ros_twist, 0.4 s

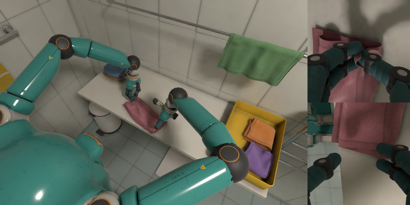R 463 -103 928, -8 28 -96, 100 5 -7, 44, tips 0 -31 146, 12 30 147, -12 30 147. L 530 128 894, -12 2 -99, 98 -16 -12, 0, tips 0 5 147, 12 -4 147, -12 -4 147. Base. Camera 94 -349 1667, 48 37 -79, 58 -81 -2

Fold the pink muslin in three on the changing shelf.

right_twist: {linear: {x: 0.000, y: 0.000, z: 0.000}, angular: {x: 0.00, y: 0.00, z: 0.00}}
right_gripper: {position: 0.044}
right_thumb: {thumb_x: 0.000, thumb_y: 0.000, thumb_z: 0.000}
right_index: {index_x: 0.000, index_y: 0.000, index_z: 0.000}
right_middle: {middle_x: 0.000, middle_y: 0.000, middle_z: 0.000}
left_twist: {linear: {x: 0.001, y: 0.000, z: -0.016}, angular: {x: -0.03, y: -0.08, z: 0.00}}
left_gripper: {position: 0.000}
left_thumb: {thumb_x: 0.000, thumb_y: 0.026, thumb_z: 0.011}
left_index: {index_x: 0.000, index_y: -0.019, index_z: 0.008}
left_middle: {middle_x: 0.000, middle_y: -0.017, middle_z: 0.006}
cmd_vel: {linear: {x: 0.000, y: 0.000}, angular: {z: 0.000}}
